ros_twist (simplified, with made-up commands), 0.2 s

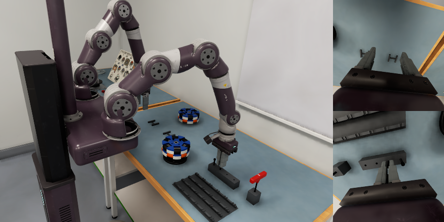R 446 -331 67, -1 0 -100, 1 100 0, 9. L 356 186 163, -1 0 -100, 1 100 0, 70. Base. Camera -246 -859 669, 54 73 -41, 81 -58 4

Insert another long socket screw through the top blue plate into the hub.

right_twist: {linear: {x: 0.002, y: 0.002, z: 0.081}, angular: {x: 0.00, y: 0.00, z: 0.00}}
right_gripper: {position: 0.000}
left_twist: {linear: {x: 0.000, y: 0.000, z: 0.000}, angular: {x: 0.00, y: 0.00, z: 0.00}}
left_gripper: {position: 0.070}
cmd_vel: {linear: {x: 0.000, y: 0.000}, angular: {z: 0.00}}
